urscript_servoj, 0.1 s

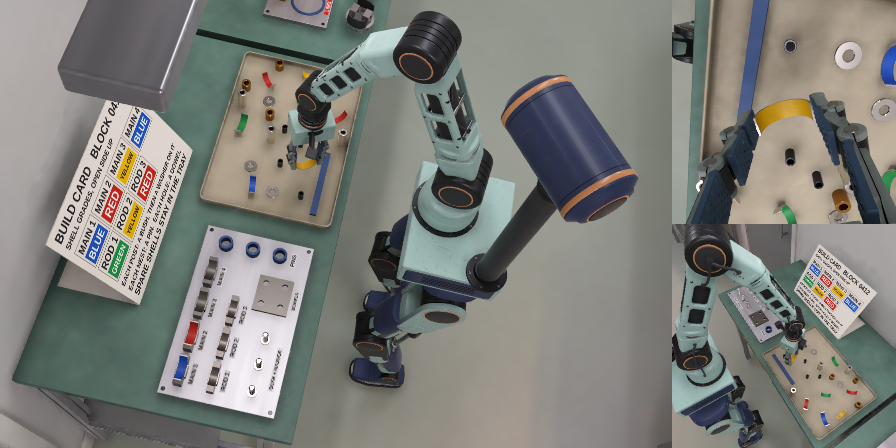R joints 7 19 -9 133 7 27 40, 365 -92 100, 1 0 -100, 88 47 1, 52. Torso joints 430. Base. Camera 256 789 1641, 0 -43 -90, -97 -21 10
servoj([0.1208, 0.3374, -0.1645, 2.3215, 0.1233, 0.4787, 0.6951])
rq_move(158)
set_torso([0.430])
set_base([0.000, 0.000, 0.0000])

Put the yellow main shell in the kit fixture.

servoj([0.0396, 0.3428, -0.0909, 2.3101, 0.0793, 0.4603, 0.7453])
rq_move(176)
